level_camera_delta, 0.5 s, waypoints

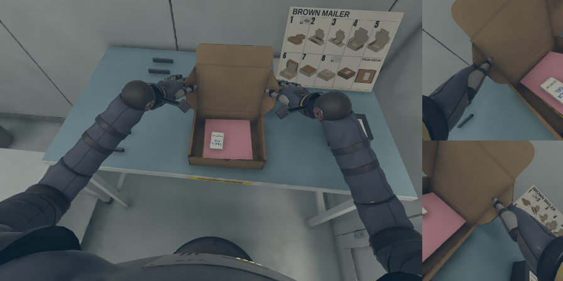R 222 526 434, -6 98 17, -17 -18 97, 29, tips 56 104 75, 27 143 97, 4 154 102, -17 145 98, -40 122 85. L -102 526 458, 9 98 15, -32 17 -93, 27, tips 56 -104 74, 27 -142 98, 4 -150 106, -18 -144 97, -40 -123 85. Base. Head 7 58. Camera 1475, 0 85 52, 100 0 0

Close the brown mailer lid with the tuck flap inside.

R475495480500525497499t501500500i500500500m500500500r500499501l500500500 L525495475501474504501t500500500i500500500m500497495l500499499 B500500500
